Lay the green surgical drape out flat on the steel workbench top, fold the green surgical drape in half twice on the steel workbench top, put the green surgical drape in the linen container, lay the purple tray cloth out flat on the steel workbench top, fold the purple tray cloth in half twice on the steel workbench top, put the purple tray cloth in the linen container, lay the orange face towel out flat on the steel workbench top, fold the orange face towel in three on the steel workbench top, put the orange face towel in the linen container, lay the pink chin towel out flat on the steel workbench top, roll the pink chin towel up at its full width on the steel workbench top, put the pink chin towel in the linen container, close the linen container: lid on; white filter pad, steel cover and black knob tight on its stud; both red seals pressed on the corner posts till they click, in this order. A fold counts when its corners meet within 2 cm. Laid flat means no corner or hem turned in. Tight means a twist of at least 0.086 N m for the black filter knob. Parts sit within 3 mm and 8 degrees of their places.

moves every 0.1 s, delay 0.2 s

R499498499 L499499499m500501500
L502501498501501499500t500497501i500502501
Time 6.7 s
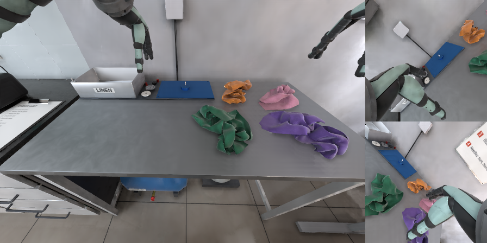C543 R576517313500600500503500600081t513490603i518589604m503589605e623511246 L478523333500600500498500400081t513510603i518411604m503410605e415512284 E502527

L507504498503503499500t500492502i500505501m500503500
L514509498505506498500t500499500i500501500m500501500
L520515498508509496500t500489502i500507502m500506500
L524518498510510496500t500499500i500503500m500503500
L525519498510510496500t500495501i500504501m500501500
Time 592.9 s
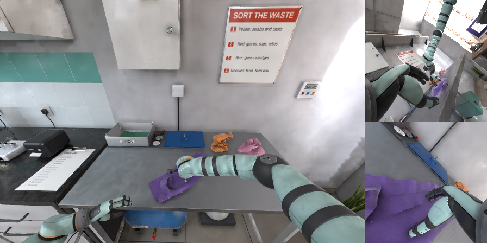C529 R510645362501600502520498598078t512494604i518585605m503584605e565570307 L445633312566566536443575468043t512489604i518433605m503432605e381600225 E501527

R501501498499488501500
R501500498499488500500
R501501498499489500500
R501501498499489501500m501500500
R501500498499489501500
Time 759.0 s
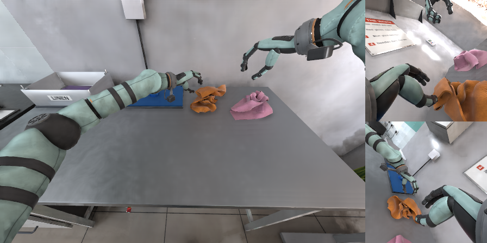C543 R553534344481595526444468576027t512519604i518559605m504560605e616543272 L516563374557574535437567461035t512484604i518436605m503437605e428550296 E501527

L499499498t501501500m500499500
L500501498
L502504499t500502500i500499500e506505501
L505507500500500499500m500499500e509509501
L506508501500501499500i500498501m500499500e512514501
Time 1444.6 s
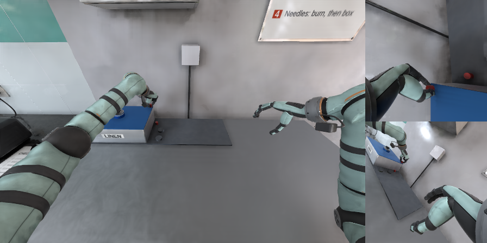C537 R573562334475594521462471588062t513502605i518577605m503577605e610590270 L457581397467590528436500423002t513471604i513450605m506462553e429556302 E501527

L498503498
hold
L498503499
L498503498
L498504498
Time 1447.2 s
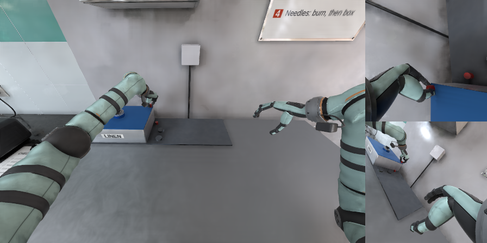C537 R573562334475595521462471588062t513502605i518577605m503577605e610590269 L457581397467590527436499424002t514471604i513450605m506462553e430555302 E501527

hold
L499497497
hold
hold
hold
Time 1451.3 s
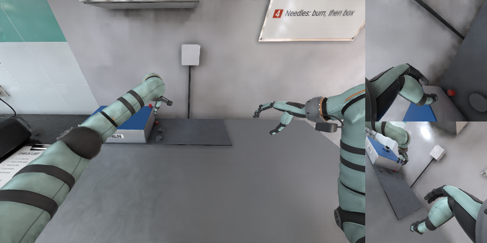C537 R573562334475595521462471588062t513502605i518577605m503577605e610590269 L467585387470596502492500400018t513482604i513439605m505464562e436558302 E501527

L497518498
L496518498
L496514498
L496510498
hold
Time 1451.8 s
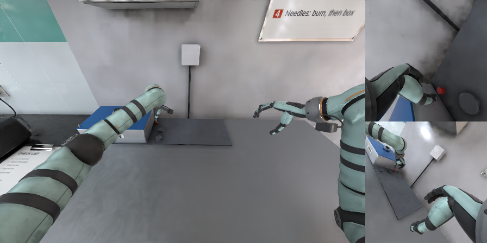C537 R573562334475595521462471588062t513502605i518577605m503577605e610590269 L466595387471596502493500400017t513482604i513440605m505464562e436562302 E501527

L499500499
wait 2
L499498498
L499499498
L499501498i500499500
L499503498t500495499i500503499m500500499
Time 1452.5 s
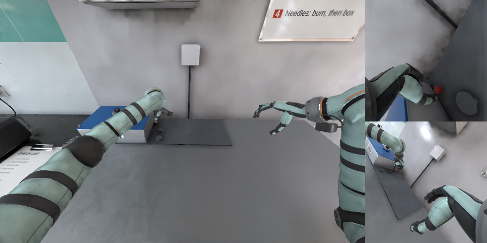C537 R573562334475595521462471588062t513502605i518577605m503577605e610590269 L465597387471596502493500400017t513482604i513440605m505464562e435564301 E501527

L499504498t500499500i500500501m500499500e500499500
L498504498t500496500i500503500
L498503498t500502500i500499500m500500501
L499504497
L499504497t500502500i500499500
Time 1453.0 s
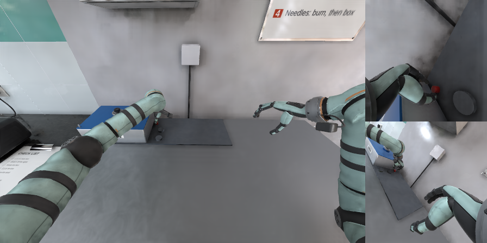C537 R573562334475595521462471588062t513502605i518577605m503577605e610590269 L465599386470596502493500400015t513480604i513440605m505463562e434564301 E501527

L499504498
L499503498
L499502498
hold
hold
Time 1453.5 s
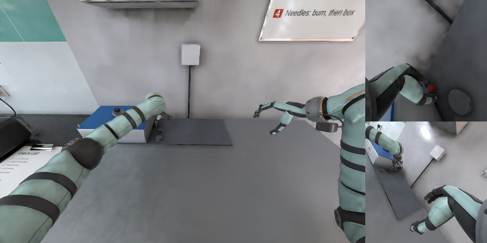C537 R573562334475595521462471588062t513502605i518577605m503577605e610590269 L465602386471596502493500400017t513481604i513440605m505464563e434566301 E501527

hold
L499499499
L500500499t500495500i500503500m500500499
Lt500498500i500501500
Lt500497500i500502500
Lt500494499i500506499m500500498
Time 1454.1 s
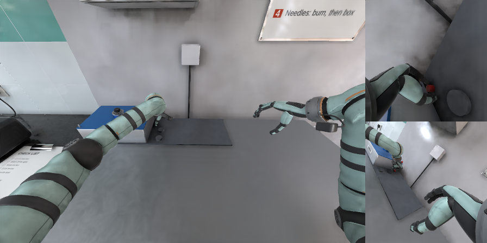C537 R573562334475595521462471588062t513502605i518577605m503577605e610590269 L465603386471596502493500400014t513479604i513441605m505464562e434566301 E501527

Lt500496500i500504500m500500501
Li500504500m500500501
Lt500498501i500502501
Lt500497500i500504500
Lt500496500i500504500
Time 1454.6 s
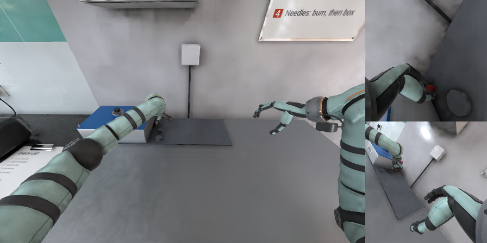C537 R573562334475595521462471588062t513502605i518577605m503577605e610590269 L465603386471596502493500400007t513475604i513446605m505464562e434566301 E501527

Lt499495500i500505500
Lt500498499i500502499
Lt501495498i501506498m500500498
Lm500500497
Lt501493498i501506498
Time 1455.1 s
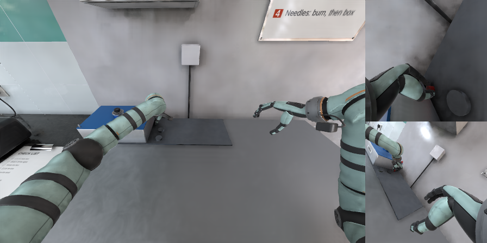C537 R573562334475595521462471588062t513502605i518577605m503577605e610590269 L465603386471596502493500400004t512472605i513449606m505464562e434566301 E501527

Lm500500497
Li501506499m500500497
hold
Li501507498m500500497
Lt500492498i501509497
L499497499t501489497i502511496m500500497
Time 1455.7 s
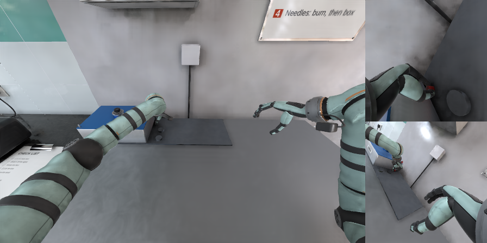C537 R573562334475595521462471588062t513502605i518577605m503577605e610590269 L465603386471596502493500400002t513471604i513449606m505463557e434566301 E501527

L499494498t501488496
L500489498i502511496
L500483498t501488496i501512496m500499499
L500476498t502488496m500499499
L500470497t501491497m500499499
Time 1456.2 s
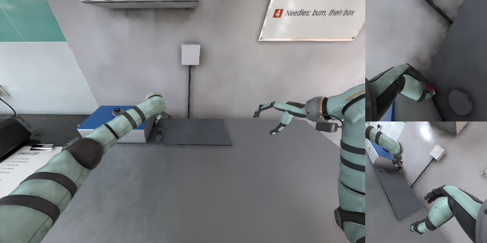C537 R573562334475595521462471588062t513502605i518577605m503577605e610590269 L465601386471596502493500400001t513471604i514450605m505463554e434565301 E501527

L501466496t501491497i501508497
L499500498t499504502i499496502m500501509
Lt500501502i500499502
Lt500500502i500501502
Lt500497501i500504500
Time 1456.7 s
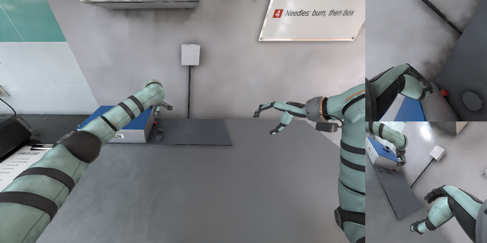C537 R573562334475594521462471588062t513502605i518577605m503577605e610590270 L466593386471596502493500400000t513466603i514455605m506463557e434562302 E501527

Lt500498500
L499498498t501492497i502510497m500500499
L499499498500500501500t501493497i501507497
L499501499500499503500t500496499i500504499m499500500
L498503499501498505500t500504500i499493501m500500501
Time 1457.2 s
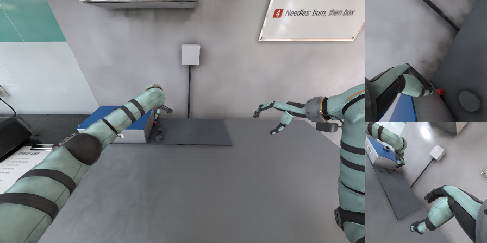C537 R573562334475595521462471588062t513502605i518577605m503577605e610590269 L465593386470596502493500400000t513465605i514457605m505463562e435562302 E501527

L498503499501498506500t500511500i499488500
L499504499500498506500t500504500i499495500
L498504498500498505500t500504500i499496500
L498503498501499504500t500506500i499494500
L498503498501499504500t500503500i500497500
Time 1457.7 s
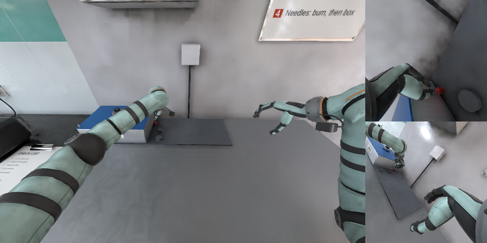C537 R573562334475595521462471588062t513502605i518577605m503577605e610590269 L465595386462593501496500400003t512472605i513449606m505463562e438562302 E501527

L497504498t500505500i500495500
L497504499500500501500t500506500i500494500
L497503499
L497503498
L497504498
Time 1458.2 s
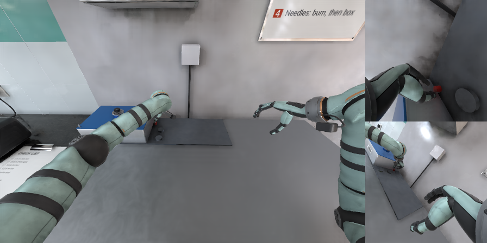C537 R573562334475595521462471588062t513502605i518577605m503577605e610590269 L464598386457590501498500400011t512477605i513444606m505463562e439563302 E501527

L498504498
L499504498
L499504499
L499504499
L499503498
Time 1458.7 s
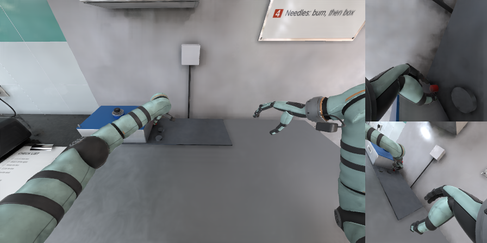C537 R573562334475595521462471588062t513502605i518577605m503577605e610590269 L463601386457590501498500400016t512481605i513440606m505463562e439565302 E501527

L499502498
L499501498
hold
hold
Lt500498500i500502500
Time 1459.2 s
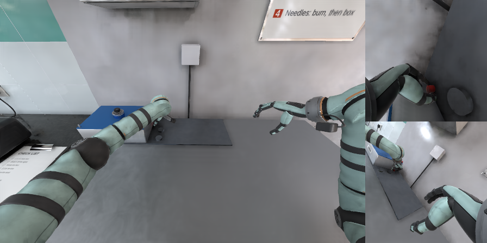C537 R573562334475595521462471588062t513502605i518577605m503577605e610590269 L463603386457590501498500400016t512481605i513440606m505463562e439566301 E501527

L499497498t500496499i500504499
L499496499t501490498i501509498m500500499
Lt500497499i500504499m499500500
L499498498t501493499i501507499m500500499
Lt501491497i501510497m500500497
Lt500502501i500499501m500500501
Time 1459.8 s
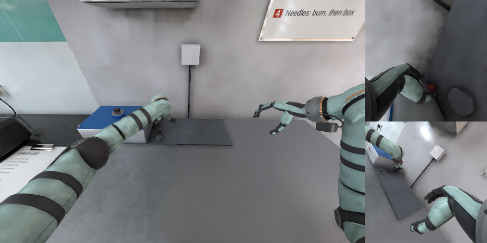C537 R573562334475595521462471588062t513502605i518577605m503577605e610590269 L463603386457590501498500400006t513474603i513447604m505463562e439565301 E501527

Lt500499500i500501500m500501500
Lm500500498
Lt500499500i500501500m500500498
Lm500500499
Lt500501500i500499500m500500502
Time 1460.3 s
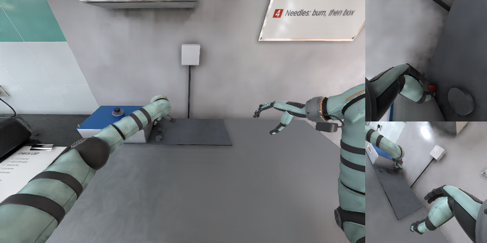C537 R573562334475595521462471588062t513502605i518577605m503577605e610590269 L463603386457590501498500400005t513474604i513448605m505464560e439566301 E501527

Lt500502500i500498500
Lt500503500i500497500
Lt500503500i500496500
Lt500503500i500496500
Lt500503500i499496500m500500501
Lt500503501
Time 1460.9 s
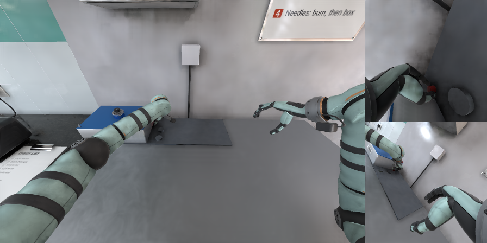C537 R573562334475595521462471588062t513502605i518577605m503577605e610590269 L463603386457590501498500400010t513477604i513445605m505464561e439566301 E501527

L499499499
L499500499
hold
L499499498
Lt500496500i500501501
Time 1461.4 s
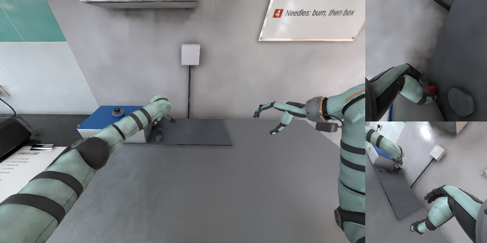C537 R573562334475595521462471588062t513502605i518577605m503577605e610590269 L463603386457590501498500400015t513480605i513441605m505464562e439566301 E501527

Lt500493500i500504501
Li500504500
Lt500494500i500507500
Lt500495500i500507500
Lt500495500
Lt500498499i500503499
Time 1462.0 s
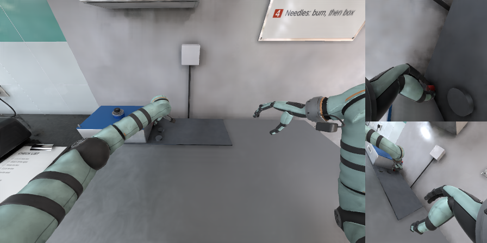C537 R573562334475595521462471588062t513502605i518577605m503577605e610590269 L463603386457590501498500400005t513473605i513446606m505464562e439566301 E501527

Lt500494498i501507498m500500499
Lt501490496i502510496m500500497
Lt501489496i502511496
Lt501488496i502511496m500500497
Lm500500497
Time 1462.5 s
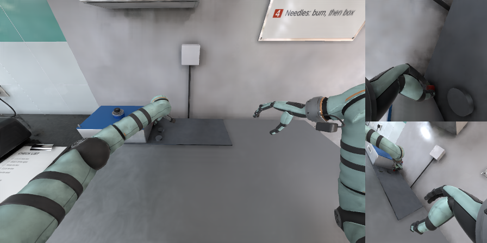C537 R573562334475595521462471588062t513502605i518577605m503577605e610590269 L463603386457590501498500400003t512472605i513449606m505463561e439566301 E501527

Lt501489497
Lm500500497
hold
Lt502486496i502513496m500500497
Lt503482494i503517494
Lt503481493i503518493m500500498
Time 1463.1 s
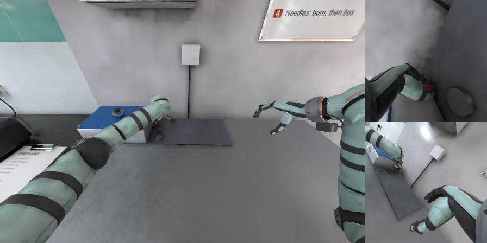C537 R573562334475595521462471588062t513502605i518577605m503577605e610590269 L463603386457590501498500400003t512472604i513449605m505463556e439566301 E501527

Lt503482493m500499498
hold
hold
hold
hold
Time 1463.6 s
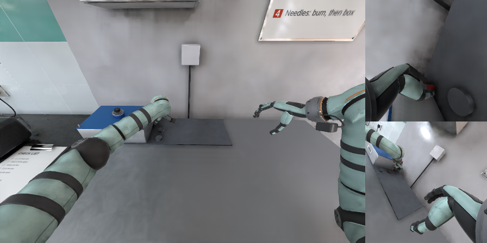C537 R573562334475595521462471588062t513502605i518577605m503577605e610590269 L463603386457590501498500400002t513471604i515449606m505462553e439566302 E501527

L500498498
L500497498
L500495498
L500493498
L500493498
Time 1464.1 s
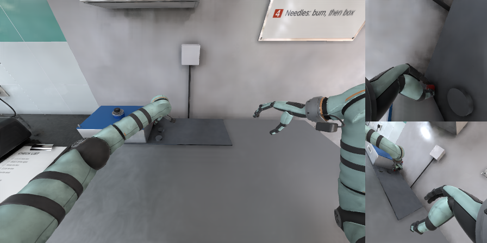C537 R573562334475595521462471588062t513502605i518577605m503577605e610590269 L463603386457590501498500400002t513470604i515449606m505462553e439566301 E501527

L500494498
L499495498t504483493
L499496498
hold
hold
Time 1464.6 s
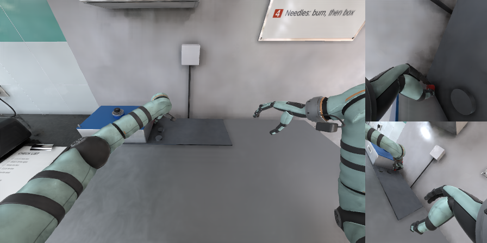C537 R573562334475595521462471588062t513502605i518577605m503577605e610590269 L464601386457590501498500400002t513471604i515449606m505462553e439565302 E501527

hold
L501492499
L502485498
L503476497
L503469497
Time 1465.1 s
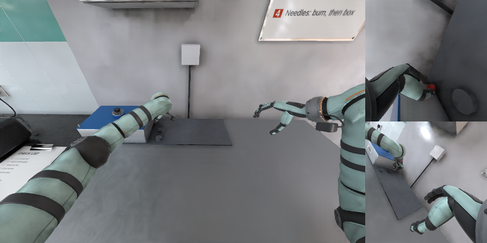C537 R573562334475595521462471588062t513502605i518577605m503577605e610590269 L464599386457590501498500400002t514471604i515449606m505462553e440564302 E501527

L503468495
L501470494e502484502
L500473494
L498475493
L494477488500503500500
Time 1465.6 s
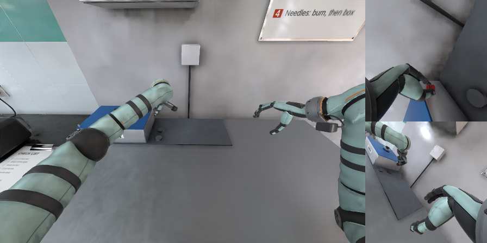C537 R573562334475594521462471588062t513502605i518577605m503577605e610590269 L466583385457590501498500400002t514471604i515449606m505462553e440556303 E501527

L489478482500506500500
L481480474500507500500
L476482470499507500500
L473487471499506500500
L472492475499506500500
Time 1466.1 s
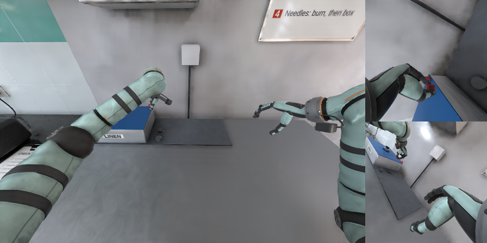C537 R573563334474594521462471588062t513502605i518577605m503577605e610590269 L460572376457590506489501401002t514471604i515449606m505462553e425557300 E501527

L470496479499505500500
L467498481499504500500
L465499481499504500500
L463499482499504500500
L461499484499504500500
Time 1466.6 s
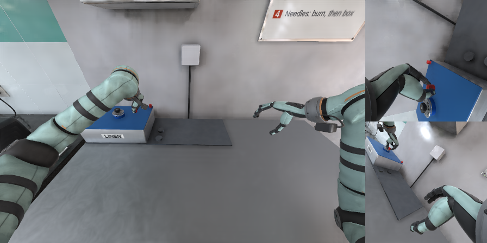C537 R573563334475594521462471588062t513502605i518577605m503577605e610590269 L445569364458590510478501402002t515470604i515449606m505462553e405559292 E501527

L460499486499503500500
L461498488499503500500
L462498490500504500500
L464499492500504500500
L467499494499504500500
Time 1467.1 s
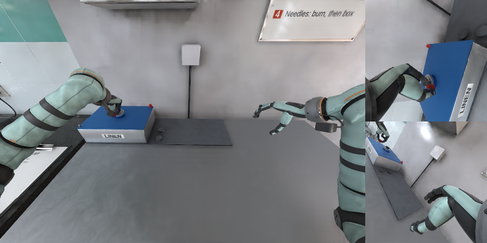C537 R573562334475595521462471588062t513502605i518577605m503577605e610590269 L426569357459590512472500404002t515470604i515449606m505462553e391560281 E501527

L467500495499503500500
L467501496500503500500
L468502496500504500500
L469503496500504501500
L472504496500503501500
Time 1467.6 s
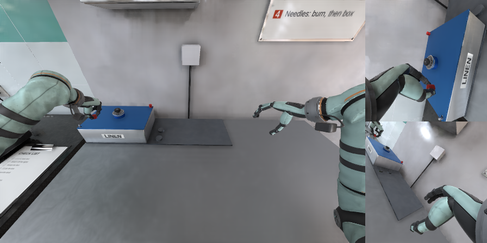C537 R573562334475595521462471588062t513502605i518577605m503577605e610590269 L407570355460590515465500407002t515470604i515449606m505462553e382560269 E501527

L476504497500503500500
L480504498500503500500
L484504499
L487506500
L490506499
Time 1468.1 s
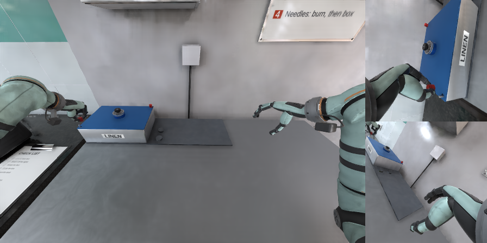C537 R573562334475595521462471588062t513502605i518577605m503577605e610590270 L392573354461590518458500409002t515470604i515449606m505462553e377561262 E501527

L494505499501500500500
L497503499
hold
hold
hold
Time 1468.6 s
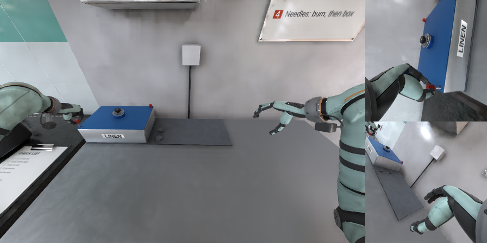C537 R573562334475595521462471588062t513502605i518577605m503577605e610590270 L387576354461590519458500409002t515470604i515449606m505462553e376562260 E501527

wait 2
L501498499
hold
L501498499
hold
Lt502484494i502519492
Lt502482493i502521491
Lt502480493i502523490
L500499499501500500500t503480492i501523489
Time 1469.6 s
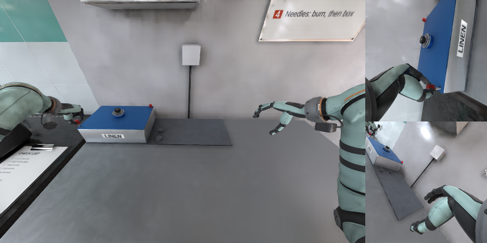C537 R573562334475595521462471588062t513502605i518577605m503577605e610590270 L387576354461590519458500409002t515470604i516449606m505462553e376562260 E501527

L500500498502500500500
L500500498503501500500t503479491
L500500498503501500500i503521490
L500501498502500500500
L500500498502499500500
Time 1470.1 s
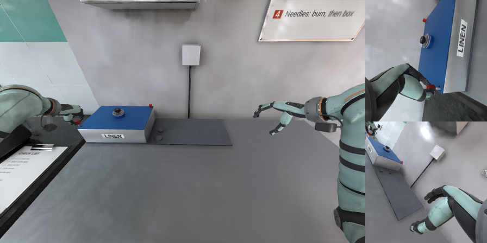C537 R573562334475595521462471588062t513502605i518577605m503577605e610590270 L387577354461589522457503410002t516471605i514450605m506462553e376564258 E501527

hold
L500499499501500500500
hold
hold
hold
